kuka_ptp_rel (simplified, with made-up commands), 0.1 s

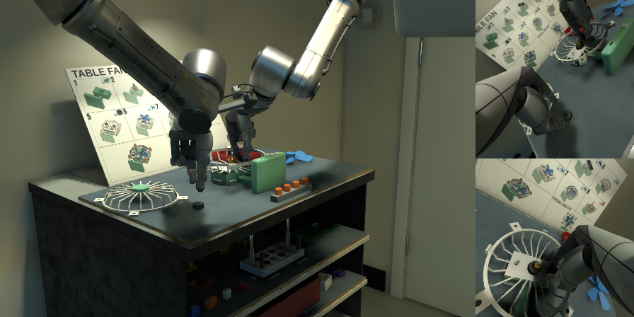R joints 81 30 -121 101 30 -62 131, 633 -60 64, 1 -1 -100, 99 -16 1, 11, tips 15 30 134, 17 66 135, 7 49 68, -11 46 60. L joints 69 53 -120 120 0 -53 113, 519 147 68, 0 0 -100, -95 30 0, 19, tips 14 -26 134, 16 -75 135, 7 -46 80, -11 -44 71. Torso joints 835. Camera -245 675 346, 75 -62 -25, -64 -77 -2

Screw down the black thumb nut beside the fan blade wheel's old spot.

R: PTP_REL {A1 0.17, A2 2.13, A3 -1.23, A4 -1.80, A5 -6.33, A6 10.49, A7 -6.39}
R: GRIP(15.9)
L: PTP_REL {A1 0.18, A2 0.11, A3 -0.01, A4 0.21, A5 0.14, A6 -0.03, A7 -0.06}
L: GRIP(18.7)
SET_torso({t1 -1.6})
